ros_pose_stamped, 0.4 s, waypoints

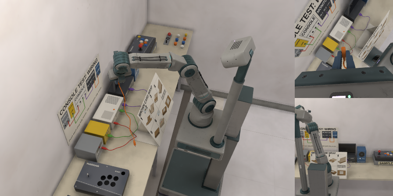R 513 250 534, 27 -30 -92, -74 -67 1, 11. Base. Camera 28 1195 1505, 22 -66 -72, -94 -33 1
pose: {position: {x: 0.5131, y: 0.2503, z: 0.5339}, orientation: {x: 0.894, y: -0.398, z: 0.187, w: 0.086}}
gripper: {position: 0.0108}
base: {forward: 0.0000, left: 0.0000, turn_left: 0.000}

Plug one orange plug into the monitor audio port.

pose: {position: {x: 0.5645, y: 0.1069, z: 0.5337}, orientation: {x: 0.914, y: -0.356, z: 0.178, w: 0.071}}
gripper: {position: 0.0051}
